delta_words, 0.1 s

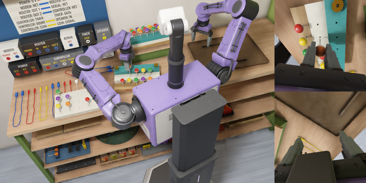R 298 988 1313, 0 100 0, 80 0 -60, 94. L -147 1025 1166, 1 100 1, 34 -1 94, 24. Base. Camera 1159, -7 73 68, 100 9 0

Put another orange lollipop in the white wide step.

R right 0 tipaway 0 open 1 L left 2 down 7 away 1 close 6 B500500500
